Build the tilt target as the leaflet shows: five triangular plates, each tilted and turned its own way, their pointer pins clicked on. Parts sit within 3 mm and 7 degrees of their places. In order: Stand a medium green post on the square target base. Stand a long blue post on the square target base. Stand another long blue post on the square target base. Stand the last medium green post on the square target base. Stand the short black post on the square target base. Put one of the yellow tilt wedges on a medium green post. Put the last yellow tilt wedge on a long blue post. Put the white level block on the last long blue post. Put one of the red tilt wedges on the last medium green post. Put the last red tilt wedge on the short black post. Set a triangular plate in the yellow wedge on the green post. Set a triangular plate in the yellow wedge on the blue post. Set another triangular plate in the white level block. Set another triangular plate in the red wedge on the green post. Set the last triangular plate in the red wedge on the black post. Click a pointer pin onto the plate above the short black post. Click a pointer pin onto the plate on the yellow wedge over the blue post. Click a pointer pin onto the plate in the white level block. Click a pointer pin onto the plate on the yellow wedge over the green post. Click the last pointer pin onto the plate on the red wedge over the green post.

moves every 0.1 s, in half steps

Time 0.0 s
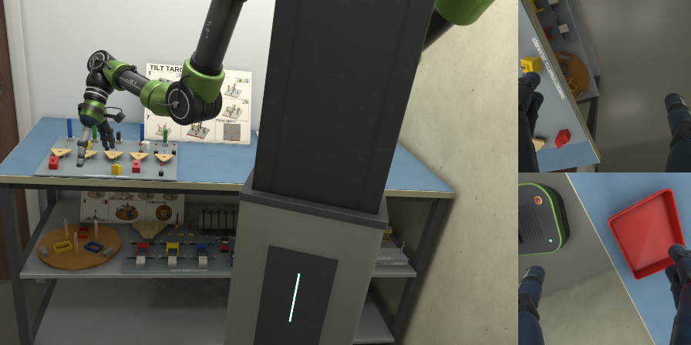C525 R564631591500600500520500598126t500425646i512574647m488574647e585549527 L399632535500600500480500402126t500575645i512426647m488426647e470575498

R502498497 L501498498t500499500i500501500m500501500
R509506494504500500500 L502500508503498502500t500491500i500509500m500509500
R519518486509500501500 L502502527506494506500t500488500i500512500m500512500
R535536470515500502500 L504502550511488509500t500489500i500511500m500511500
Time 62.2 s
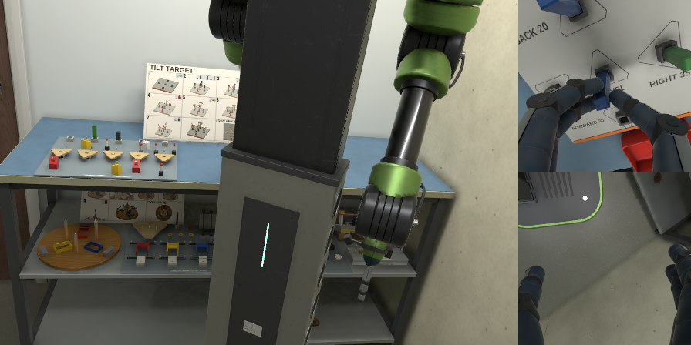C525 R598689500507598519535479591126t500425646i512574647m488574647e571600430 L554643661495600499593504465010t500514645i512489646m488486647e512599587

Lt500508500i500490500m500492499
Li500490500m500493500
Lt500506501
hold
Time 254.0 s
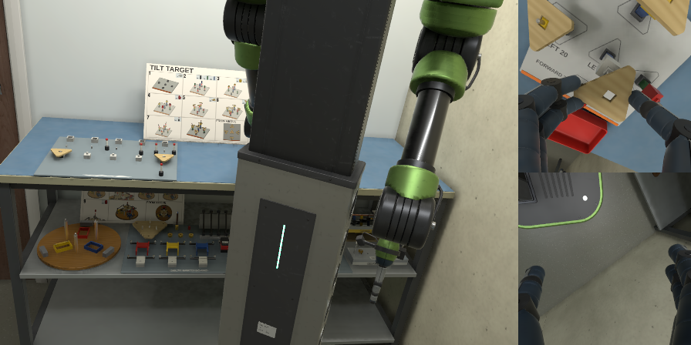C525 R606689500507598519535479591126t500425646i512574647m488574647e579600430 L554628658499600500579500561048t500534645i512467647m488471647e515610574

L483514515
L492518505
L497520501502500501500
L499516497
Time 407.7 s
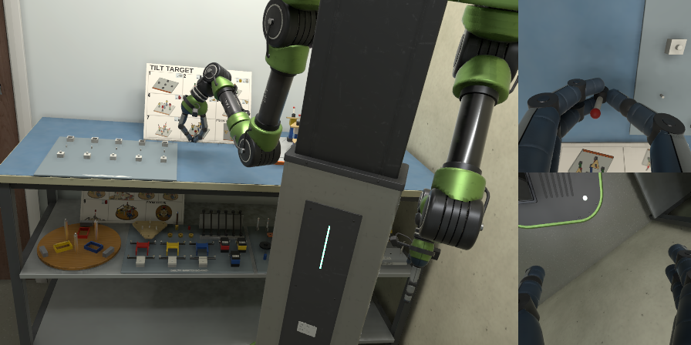C525 R631688503508598519535479591126t500425646i512574647m488574647e604600433 L457644617501600499400501494002t500510644i512491646m488490646e514621549

L624452503492536516500
L625456509490536515500
L627460512490538515500
L627462517489538514500
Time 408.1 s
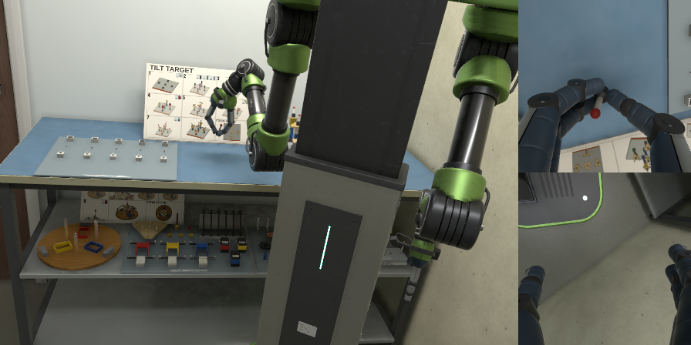C525 R631688503508598519535479591126t500425646i512574647m488574647e604600433 L481635618489599494402490518002t500510644i512491646m488490646e521622544

L627466520489536514500
L627470524487536513500
L629472528487536513500
L627476531487536513500
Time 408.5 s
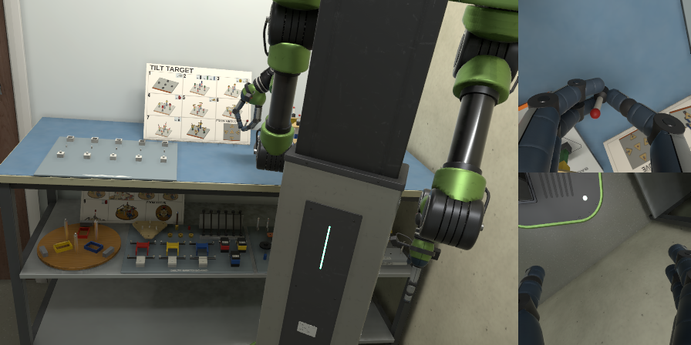C525 R631688503507598519535479591126t500425646i512574647m488574647e604600433 L500630621480597491409484537002t500510644i512491646m488490646e525622547

L628478534487536513500
L626482537485534512500
L626484540484534511500
L625486542484534511500
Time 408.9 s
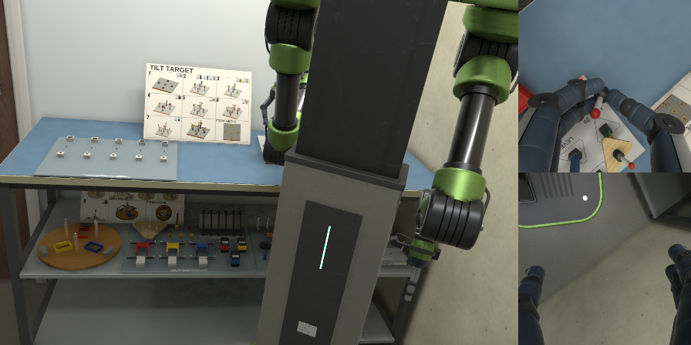C525 R631688503507598519535479591126t500425646i512574647m488574647e604600433 L522626628469594488420481557002t500510644i512491646m488490646e532620555

L623488545484534511500
L621492549482534510500
L621496551481534511500
L619498555482532510500t500489496m500513495
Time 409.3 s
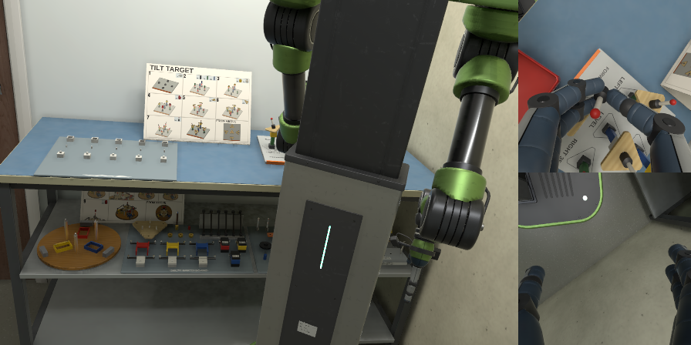C525 R631688503507598519535479591126t500425646i512574647m488574647e604600433 L546624638458590485438484576002t500510644i512491646m488490646e543615565

L618502556480532509500
L613506560481530507500
L611510564481528507500
L606516568485522505500
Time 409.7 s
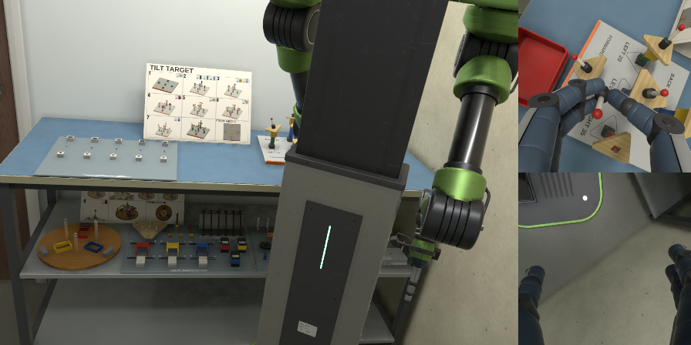C525 R631689503507598519535479591126t500425646i512574647m488574647e604600433 L564625647451585483452490587003t500511644i512492646m488491646e555606576

L601522572489516502500t500490495i500508497m500510495
L590528571494510498500t500491496i500507497
L573532568
L545534552m500509496
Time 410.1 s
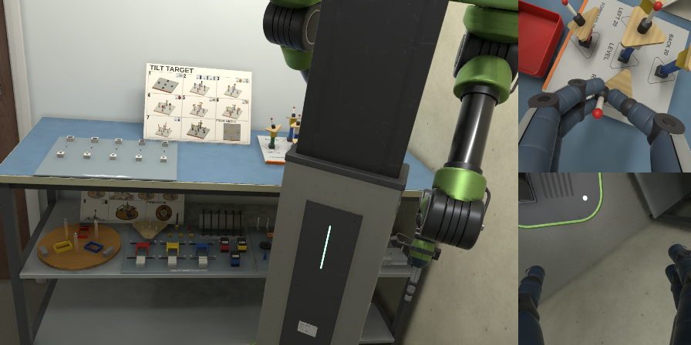C525 R631689503507598519535479591126t500425646i512574647m488574647e604600433 L583630661447582481461496592003t500511644i512491646m488491646e567591587

L520534536m500510496
L504524519
hold
L496502502
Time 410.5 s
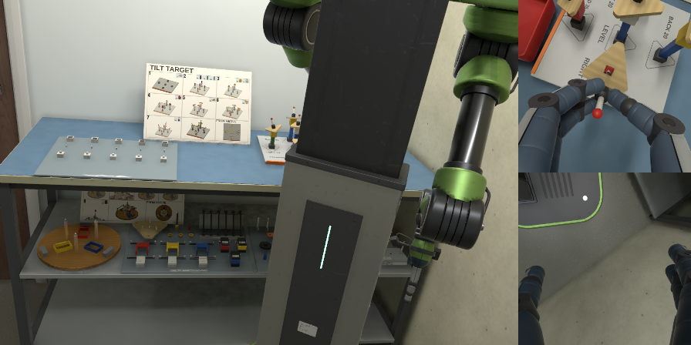C525 R631689503507598519535479591126t500425646i512574647m488574647e604599433 L586634666447583481461496592003t500511644i512491646m488490646e570585592

hold
hold
hold
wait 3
L497498501
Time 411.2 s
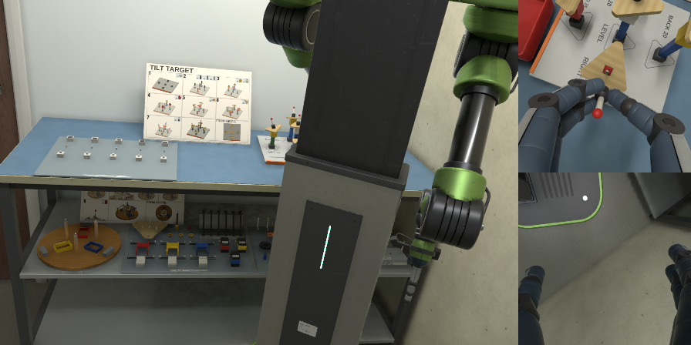C525 R631689503507598519535479591126t500425646i512574647m488574647e604599433 L586634666448583482461495592003t500511644i512491646m488490646e569586592

hold
hold
hold
L485498493502502501500
L476496489
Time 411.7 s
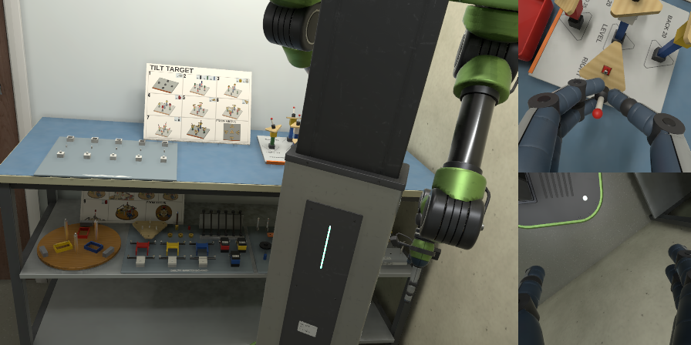C525 R631689503507598519535479591126t500425646i512574647m488574647e604599433 L585634667448583482461495592003t500511644i512491646m488490646e569586591

L470500488501504503500
L475504491
L483508494501502503500
L490506496
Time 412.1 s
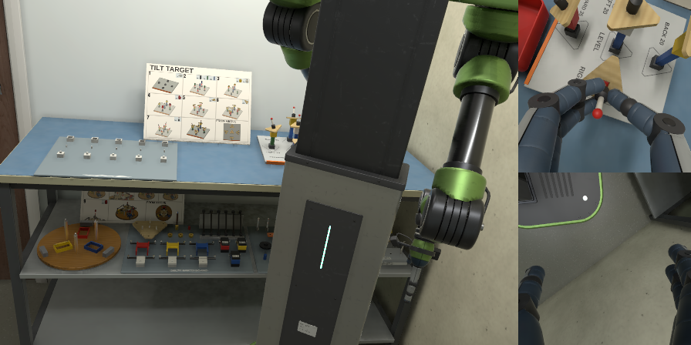C525 R631688503507598519535479591126t500425646i512574647m488574647e604599433 L581635665446583483463494593003t500511644i512491646m488490646e566591589

hold
hold
hold
hold
L497502498
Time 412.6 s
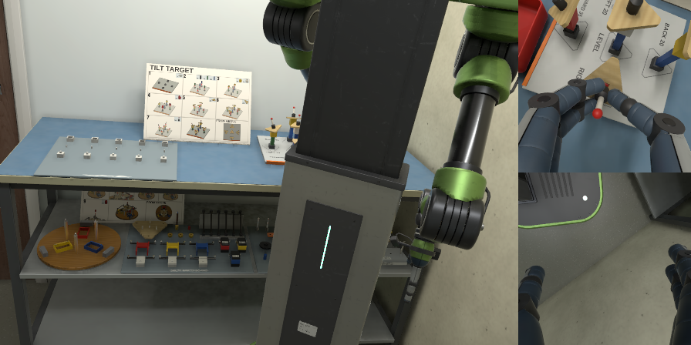C525 R631689503507598519535479591126t500425646i512574647m488574647e604600433 L580635665446582484463494593003t500511644i512491646m488490646e566592588

L494506498
L492506497501500498500
hold
L492500497501500491500
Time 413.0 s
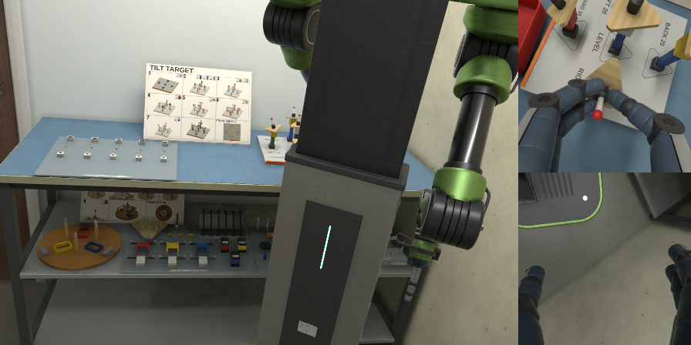C525 R631689503507598519535479591126t500425646i512574647m488574647e604599433 L580636665447583484463494593003t500511644i512492646m488490646e565592588

L488500497501500487500
L485500498501500484500
L483500496502500485500
L486504496503496488500
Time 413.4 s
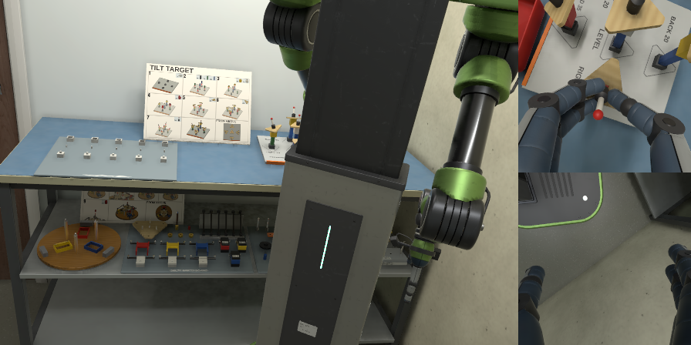C525 R631689503507598519535479591126t500425646i512574647m488574647e604600433 L578636665454588485462496592003t500511644i512492646m488490646e562596586

L486508496505492492500
L488512497506488494500
L486514496509484496500
L486516496509480496500t500490496m500511495
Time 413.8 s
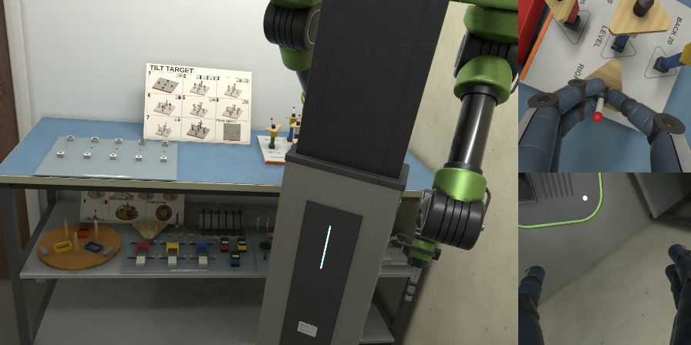C525 R631689503507598519535479591126t500425646i512574647m488574647e604600433 L577637664459590486455493589002t500511644i512492645m488491646e560597586

L486518496510478499500
L486520496510478499500t500488495i500509497m500510496
L489520495509480501500t500488494
L489520495505486503500t500488494
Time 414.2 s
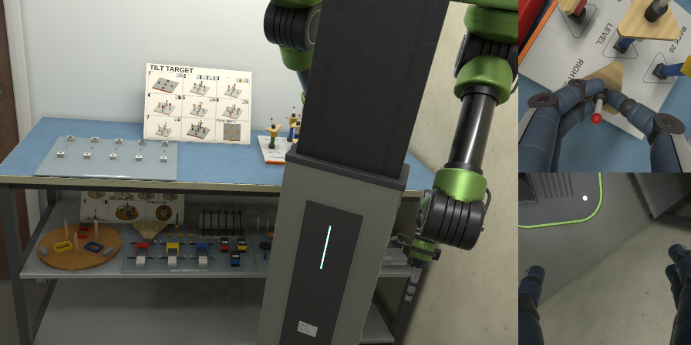C525 R631689503507598519535479591126t500425646i512574647m488574647e604600433 L576637665461591487446488583001t500510643i512492645m488491645e560597586

L490518494i500510496m500510496
L494516494497500505500
L498512496495504508500
L501508498495506511500
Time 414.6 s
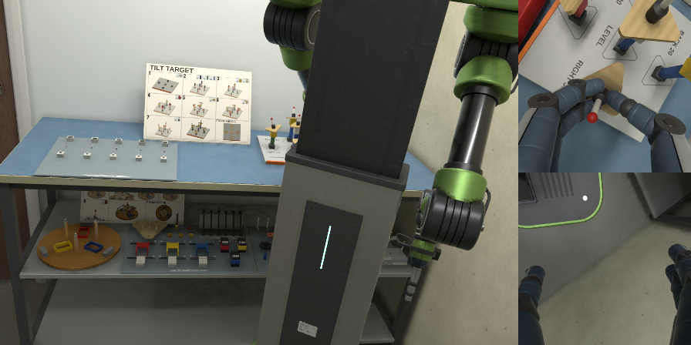C525 R631689503507598519535479591126t500425646i512574647m488574647e604600433 L577638664458590486445487582001t500509642i512492645m488491645e561596587

L504506498497504512500
L507502497497502512500
L508500498497500512500
L508498498498500511500
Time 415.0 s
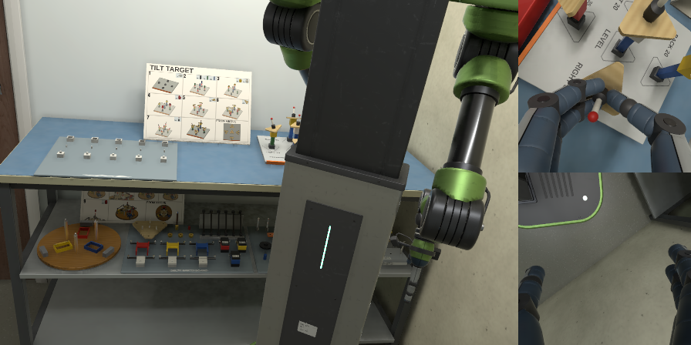C525 R631689503507598519535479591126t500425646i512574647m488574647e604600433 L578638665450586485447484583001t500509643i512492645m488491646e564593588

hold
hold
hold
hold
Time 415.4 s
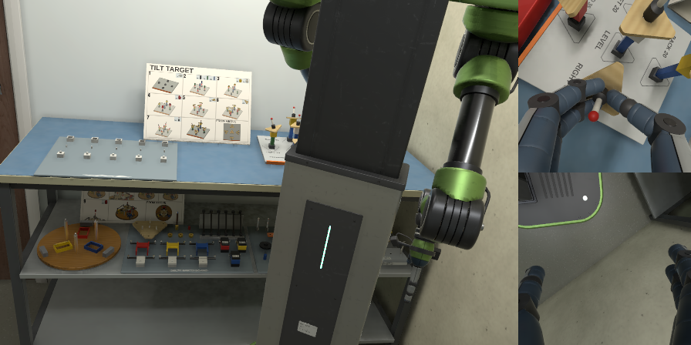C525 R631688503507598519535479591126t500425646i512574647m488574647e604599433 L578638664449585485448483584001t500509643i512492646m488491646e565592588

L498496499
L500496500
L502494501
L502494501t500489496
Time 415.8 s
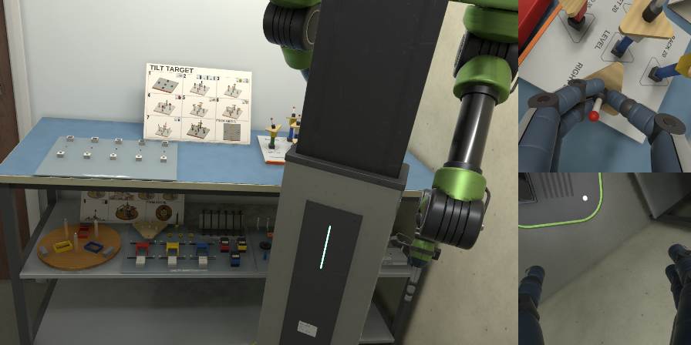C525 R631688503507598519535479591126t500425646i512574647m488574647e604599433 L579637665449585485448483584001t500509643i512492646m488491646e565592589

Lt500494498i500504498m500505498
Lt500505501i500495500m500495500
Lt500512502i500488501m500488501
Lt500513502i500487501m500488501
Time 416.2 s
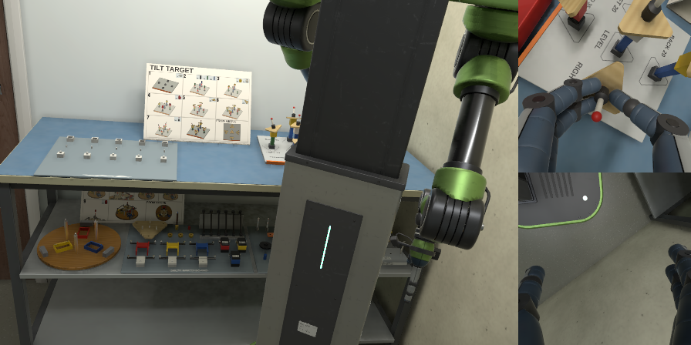C525 R631688503507598519535479591126t500425646i512574647m488574647e604599433 L579637665449585485448483584014t500516644i512485646m488485646e566591589

Lt500511502i500488501m500489501
Lt500505500i500495500m500496500
Lt500501500i500499500
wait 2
L501494498
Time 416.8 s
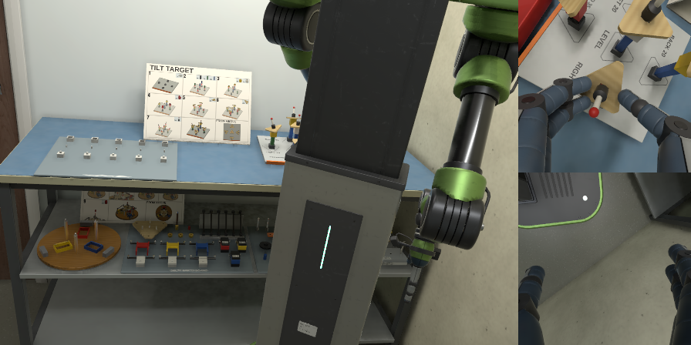C525 R631689503507598519535479591126t500425646i512574647m488574647e604599433 L579637665449585485448483584028t500523645i512478646m488478646e566591589

L504492498
L507486500
L509482501
L508482503503502502500
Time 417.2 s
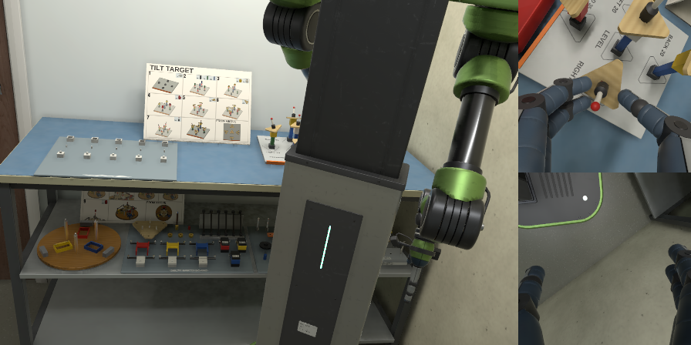C525 R631689503507598519535479591126t500425646i512574647m488574647e604599433 L580635665449585485448483583028t500523645i512478646m488478646e566590589

L506484506
L499488509502502504500
L494490513502502504500
L490494512
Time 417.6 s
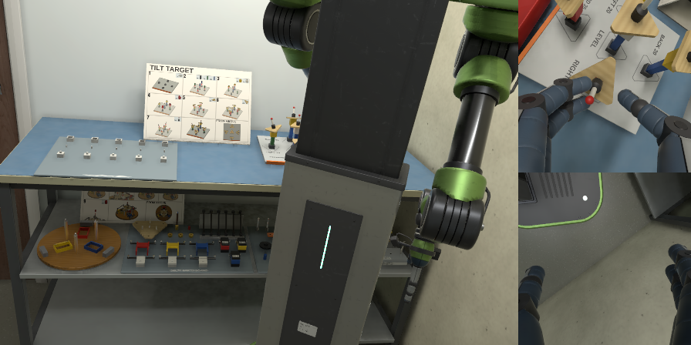C525 R631689503507598519535479591126t500425646i512574647m488574647e604599433 L580633667447584487449480584028t500523645i512478646m488478646e567589590

L491496511
L493496507
L495498504
hold
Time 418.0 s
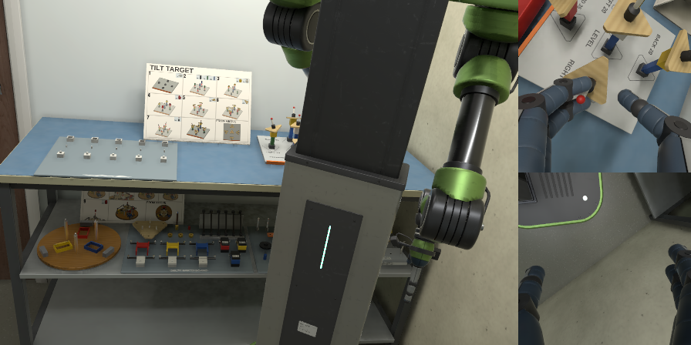C525 R631689503507598519535479591126t500425646i512574647m488574647e604599433 L579632669446583487449480584028t500523645i512478646m488478646e567588591

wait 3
L496498500
L496500500
L496500500501500498500
L494500498500500496500
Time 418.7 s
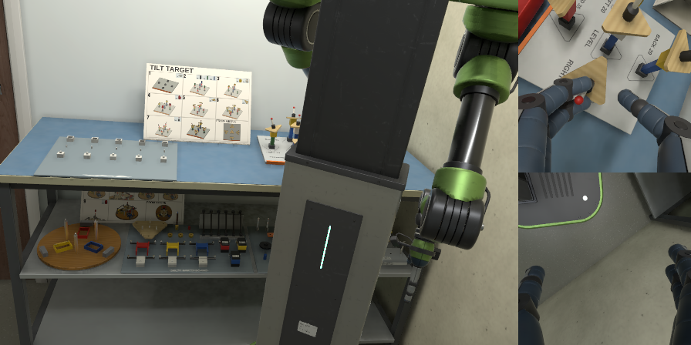C525 R631689503507598519535479591126t500425646i512574647m488574647e604599433 L579633669447584488449480584028t500523645i512478646m488478646e567588591

L489498498501500491500
L486498496501500487500
L483500496501500484500
L486500496502500485500
